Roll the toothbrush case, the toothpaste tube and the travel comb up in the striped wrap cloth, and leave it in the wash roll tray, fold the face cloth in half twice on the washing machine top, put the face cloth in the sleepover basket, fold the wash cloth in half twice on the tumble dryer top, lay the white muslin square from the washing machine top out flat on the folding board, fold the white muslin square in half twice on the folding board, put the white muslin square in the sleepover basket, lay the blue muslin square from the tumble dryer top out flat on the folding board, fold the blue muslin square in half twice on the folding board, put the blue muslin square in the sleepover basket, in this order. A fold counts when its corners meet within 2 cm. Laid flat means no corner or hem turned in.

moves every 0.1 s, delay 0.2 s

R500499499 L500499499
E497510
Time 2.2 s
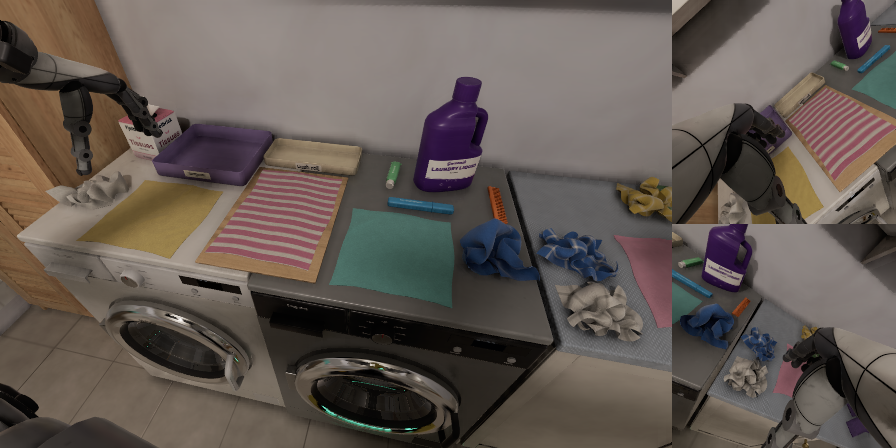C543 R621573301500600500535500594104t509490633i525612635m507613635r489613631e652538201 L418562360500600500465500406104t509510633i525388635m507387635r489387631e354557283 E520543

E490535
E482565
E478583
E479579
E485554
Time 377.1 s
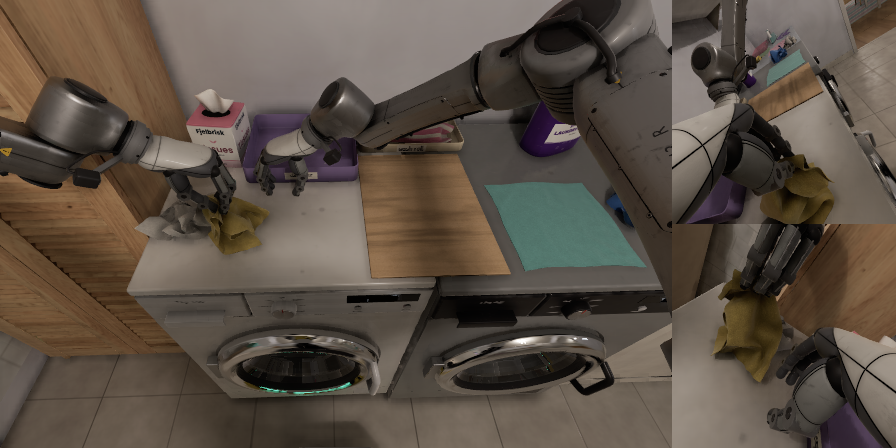C549 R471620379490599502401490512040t514523634i525579635m506579635r489580632e565533333 L445605352509600502404509474000t519449630i525436636m506440634r489443631e374503292 E500549

R506496497501501502500 L503491500t501484492
R514493495501502505500 L506480503501499500500t501484492
R521492494501503507500 L508473504501498500500t501484492e504489497
R523492493501503507500 L509471504500498501500t501484492e504490497
R522492493501503507500 L507472505500498500500t501484492
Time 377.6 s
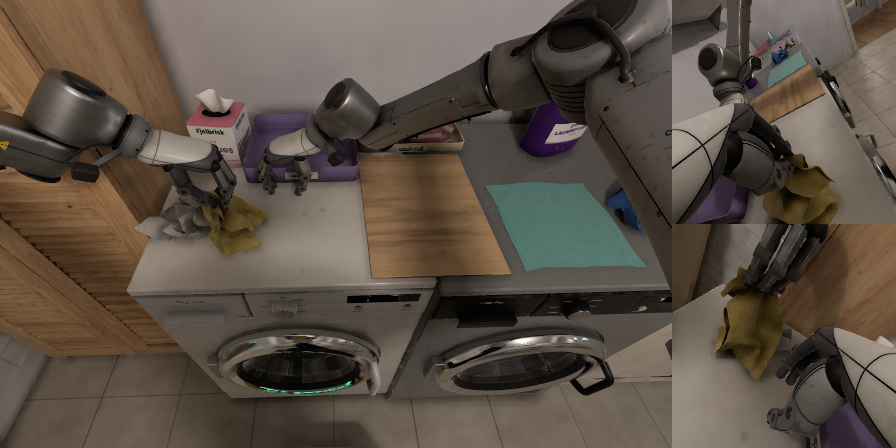C549 R474618378487599503402487514040t514523634i525579635m506579635r489580632e570533332 L446601352510600502404510474000t519449630i525436636m506440634r489443631e375501291 E500549

R521492494501503507500 L506473505500498500500t501484492
R520492494501503506500 L507473506500498500500t501484492e506490499
R521491493501502507500 L509473507500498500500t501484492e505493500
R521491493501502507500 L509473508500498500500t501484492e505494501
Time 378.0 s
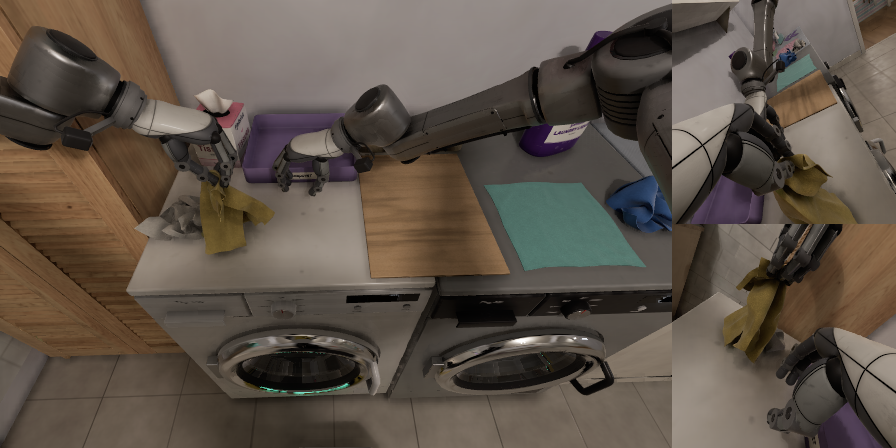C549 R482615376477597506404477518040t514523634i525579635m506579635r489580632e585536330 L449589355509600503405510471000t519449630i525436636m506440634r489443631e376496289 E500549

R522493494501503507500 L509473508500498500500t501484492e506494502
R521493494502503507500 L509473508500498500500t501484492e506495502
R521493493501503507500 L509473508500498500500t501484492e506496503
R521492493501503507500 L509473509t501484492e506496504
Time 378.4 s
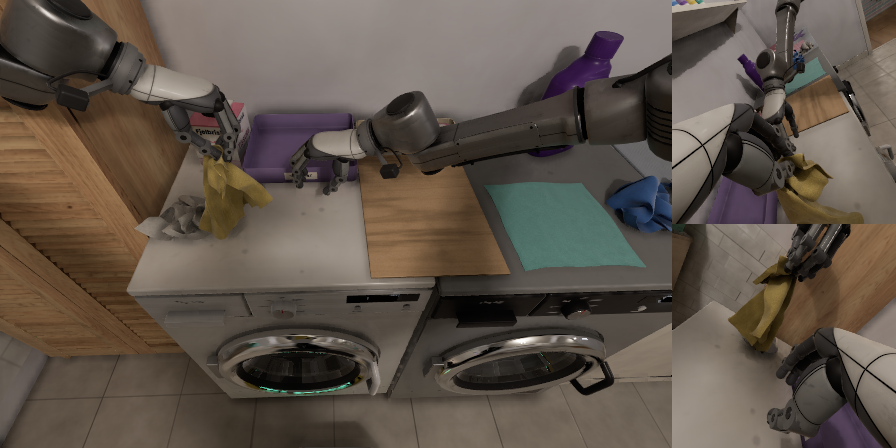C549 R490612374468594509408467521040t514523634i525579635m506579635r489580632e599541325 L452578359509600503406510468000t519449630i525436636m506440634r489443631e378492288 E500549

R520493494501503507500 L509473508500498500500t501484492e506496505
R515495496 L507481505t501484492e505498504
R507498498500500502500 Lt501484492
L500498500t501484492
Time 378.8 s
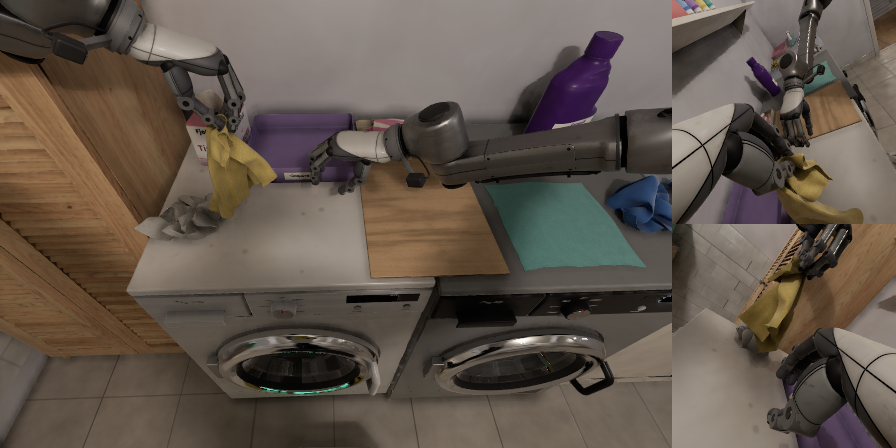C549 R498609372460591512413458524040t514523634i525579635m506579635r489580632e611548318 L455567363509600503407510465000t519449630i525436636m506440634r489443631e380490288 E500549

Lt501484492
Lt501484492
Lt501484492
R500499498 L501499498t501484492
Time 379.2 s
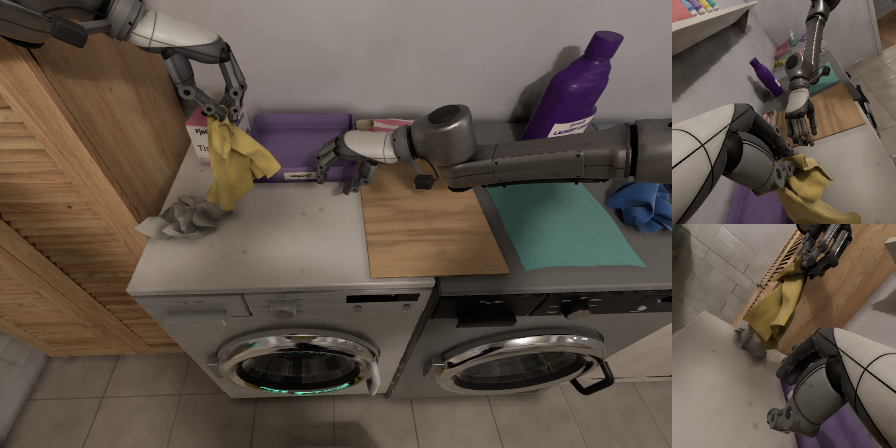C549 R500608371458590512413456524040t514523634i525579635m506579635r489580632e613550316 L456565363509600503407510465000t519449630i525436636m506440634r489443631e380489288 E500549

Lt501484492
R499499498 Lt501484492
Lt501484492
Lt501484492
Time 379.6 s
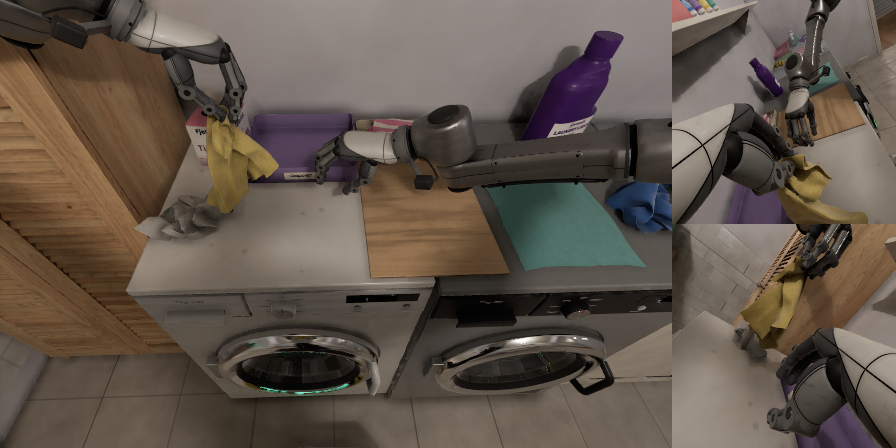C549 R500608371458590512413456524040t514523634i525579635m506579635r489580632e613550317 L456565363509600503407510465000t519449630i525436636m506440634r489443631e380489288 E500549

Lt501483492
Lt501483492
Lt501484492
Lt501484492
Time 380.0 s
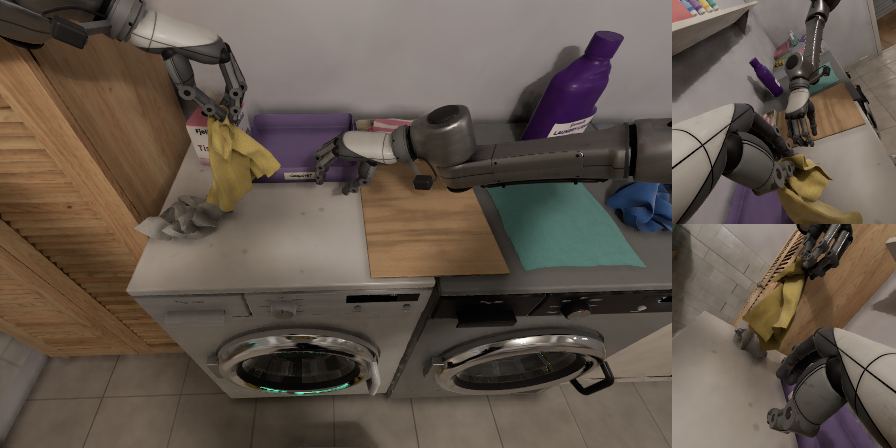C549 R499608371458590512413456524040t514523634i525579635m506579635r489580632e613550317 L456565363509600503407510465000t519449630i525436636m506440634r489443631e380489288 E500549

Lt501484492
Lt501483492
Lt501483492
Lt501484492
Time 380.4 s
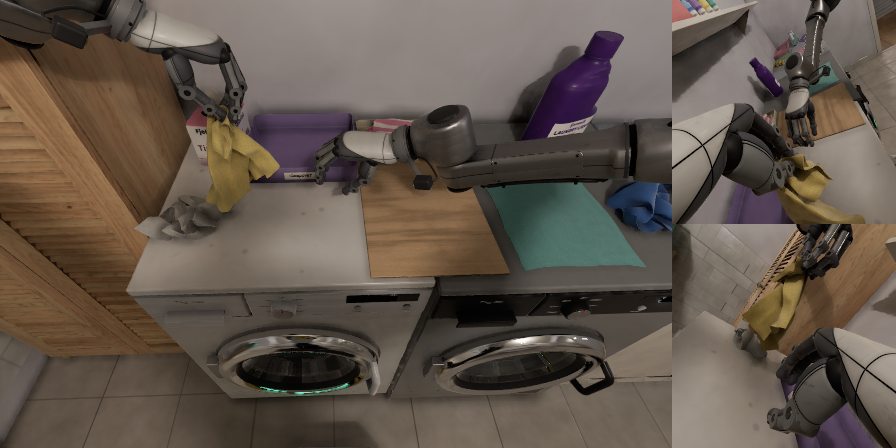C549 R499608371458590512413456524040t514523634i525579635m506579635r489580632e613550317 L456565363509600503407510465000t519449630i525436636m506440634r489443631e380489288 E500549

Lt501484492
Lt501484492
Lt501483492
Lt501483492
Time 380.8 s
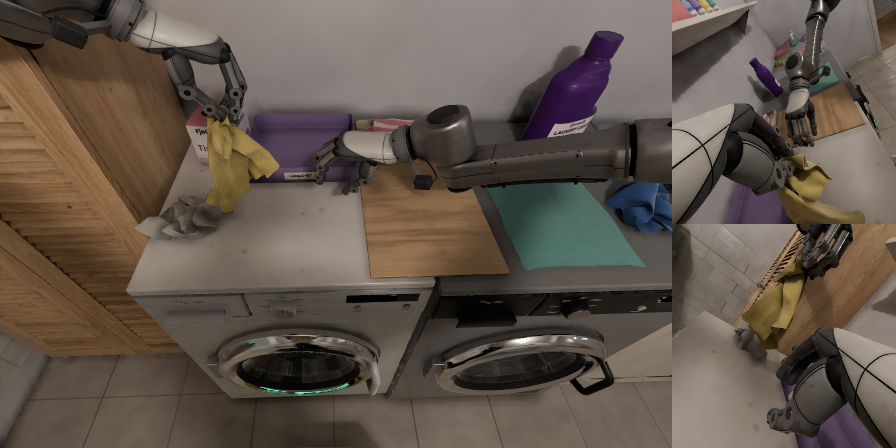C549 R499608371458590512413456524040t514523634i525579635m506579635r489580632e613550317 L456565363509600503407510465000t519449631i525436636m506440634r489443631e380489288 E500549

Lt501484492
Lt501484492
Lt501484492
Lt501483492
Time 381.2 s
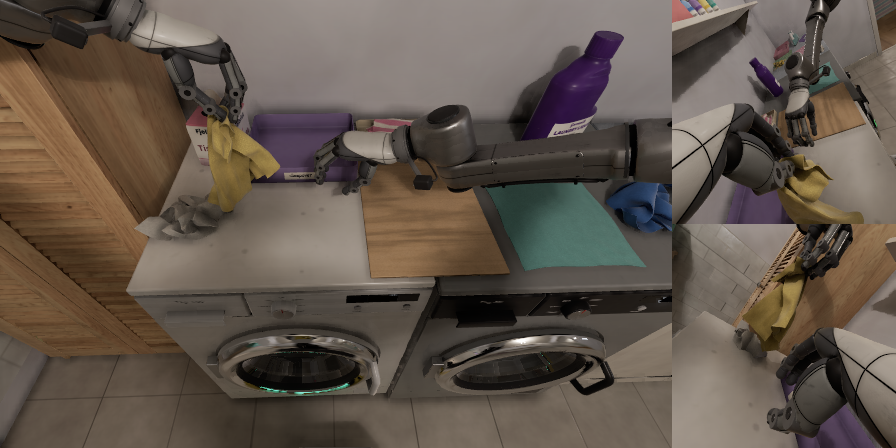C549 R499608371458590512413456524040t514523634i525579635m506579635r489580632e613550317 L456565363509600503407510465000t519449631i525436636m506440634r489443631e380489288 E500549

Lt501483492
Lt501484492
Lt501484492
Lt501484492
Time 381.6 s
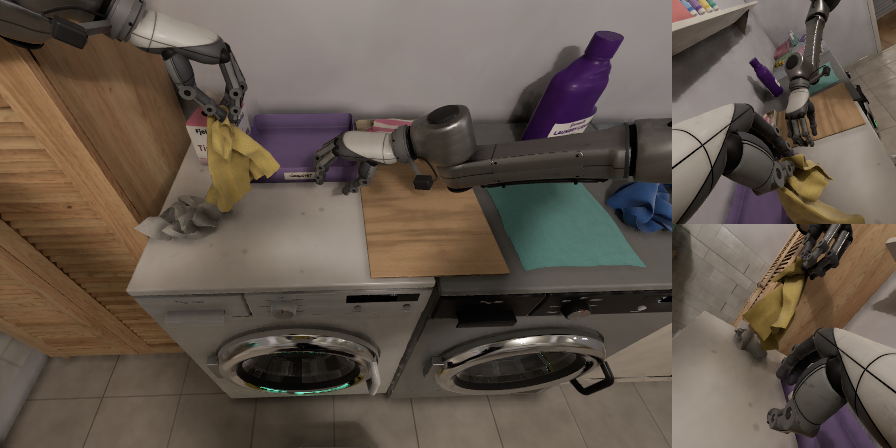C549 R499608371458590512413456524040t514523634i525579635m506579635r489580632e613550317 L456565363509600503407510465000t519449631i525436636m506440634r489443631e380489288 E500549

Lt501484492
Lt501484492
Lt501484492
Lt501484492
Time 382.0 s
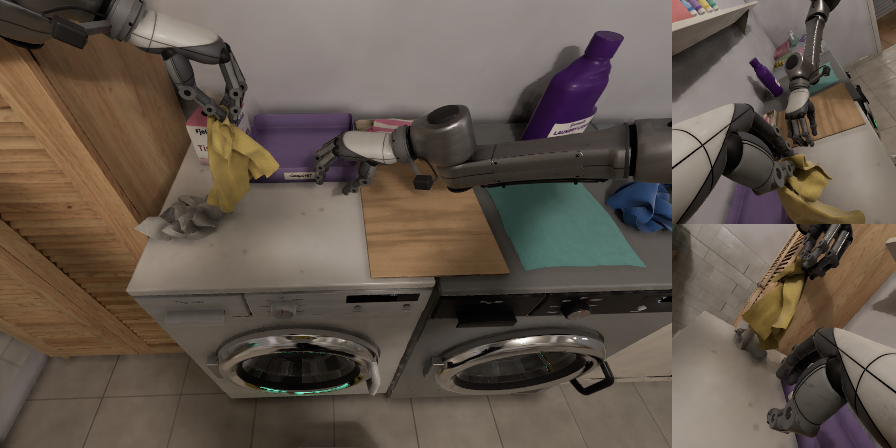C549 R499608371458590512413456524040t514523634i525579635m506579635r489580632e613550317 L456565363509600503407510465000t519449631i525436636m506440634r489443631e380489288 E500549

R501498499499501500500t500499500i500501500m500501500r500501500 Lt501484492
R500494499495505500500 Lt501484492
R498490499490508500500t500498500i500502500m500502500 Lt501484492
R497488499488510500500i500502500m500502500r500502500 Lt501484492
R497488500488510500500r500501500 Lt501484492
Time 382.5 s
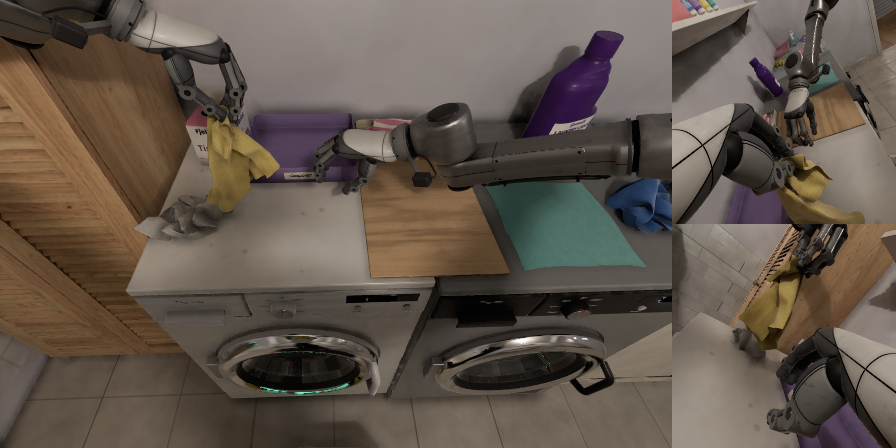C549 R499607371458590510415458531041t514522634i525579636m506580635r489580632e613548317 L456565363509600503407510465000t519449631i525436636m506440634r489443631e380490288 E500549

R497488500488510500500t500498500i500502500m500502500r500502500 Lt501484492
R498488500487510500500i500501500m500501500 Lt501484492
R498488500487511499500t500497500i500502500m500502500r500503500 Lt501484492
R498489499488511499500t500499500i500501500m500501500r500501500 Lt501484492
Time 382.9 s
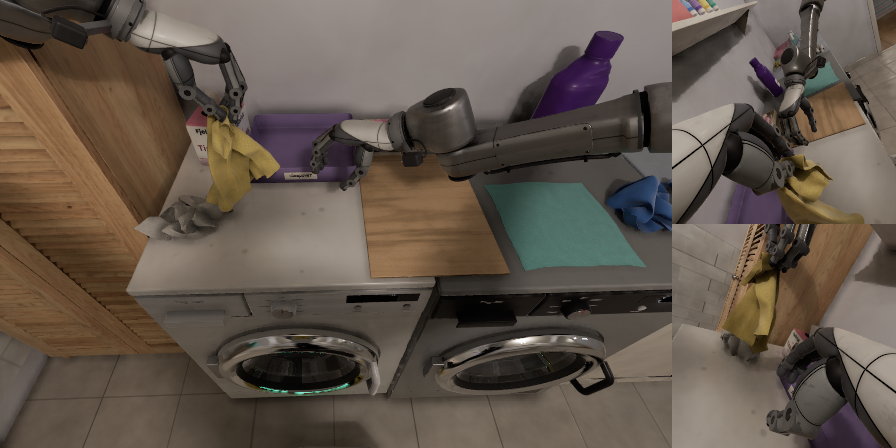C549 R498602371459591499421465550046t514520634i525582636m506582635r489582632e610538318 L456565363509600503407510465000t519449631i525436636m506440634r489443631e380489288 E500549

R498489499488510500500t500497500i500503500m500503500r500503500 Lt501484492
R498488500488510500500t500499500i500501500m500501500r500501500 Lt501484492
R497488500488510499500t499497500i500503500m500503500r500503500 Lt501484492
R497488499487510499500t500499500i500501500m500501500r500501500 Lt501484492
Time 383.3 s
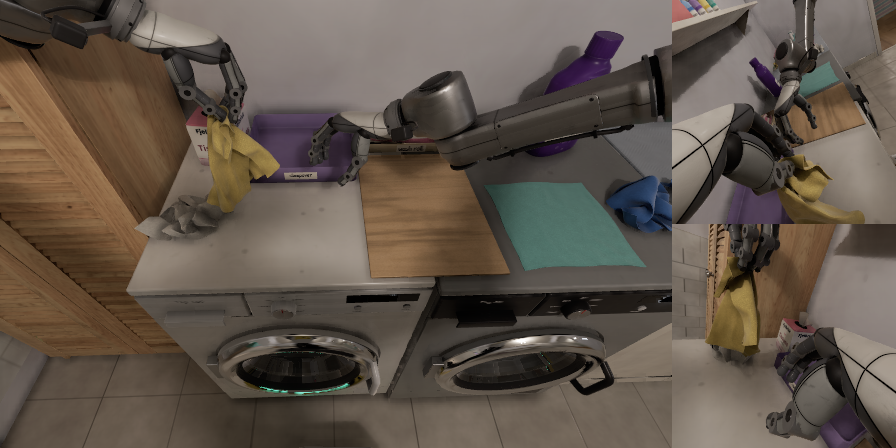C549 R497598371458590488430476567050t513518634i525584636m506584635r489585631e606527319 L456565363509600503407510465000t519449631i525436636m506440634r489443631e380489288 E500549

R498489499487510500500t499497500i500503500m500503500r500503500 Lt501484492
R498489499488511500500t500499500i500501500m500501500r500501500 Lt501484492
R498490499489510501500t500497500i500503500m500503500r500503500 Lt501484492
R497490499490510503500m500502500r500502500 Lt501484492
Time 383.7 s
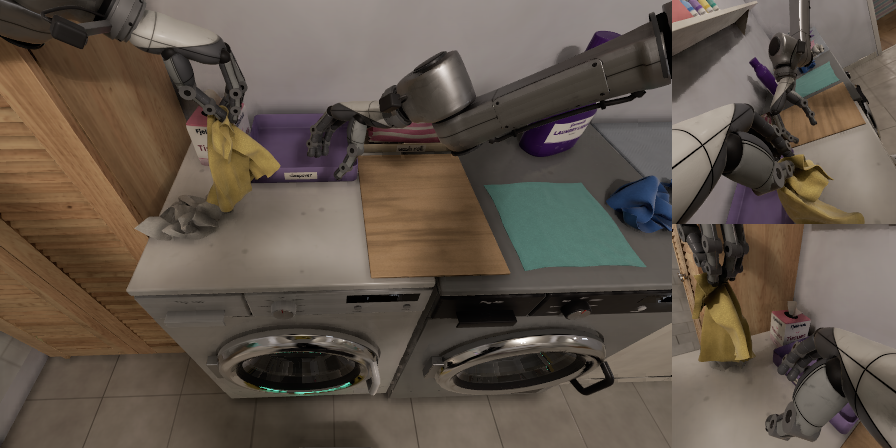C549 R496593371455587477441491580055t513515634i525586636m507587635r489587631e600515319 L456565363509600503407510465000t519449631i525436636m506440634r489443631e380489288 E500549

R495492498493511506500 Lt501484492
R493494498496511509500 Lt501484492
R493495498497512511500 Lt501484492
R493495497496512511500 Lt501484492
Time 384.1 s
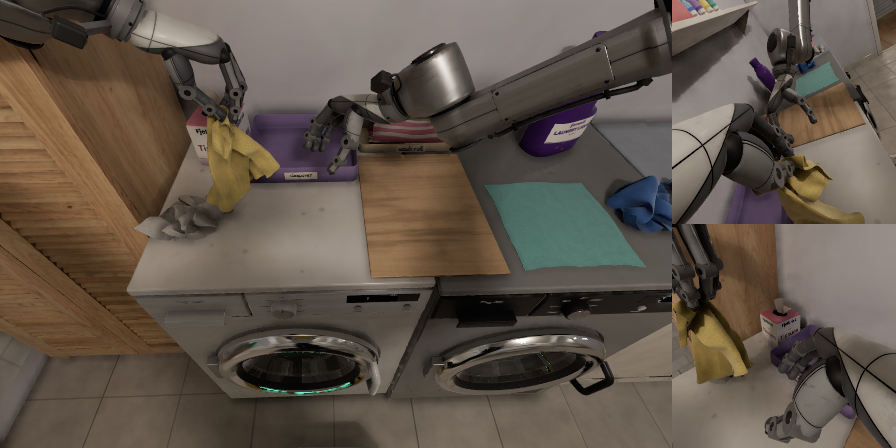C549 R493590370446580474455499589059t512513634i525589636m507589635r489589631e599511318 L456565363509600503407510465000t519449631i525436636m506440634r489443631e380489288 E500549

R493495497496512511500 Lt501484492
R492495497497511512500 Lt501484492
R492496498497511512500 Lt501484492
R491496498497512512500e506544501 Lt501484492
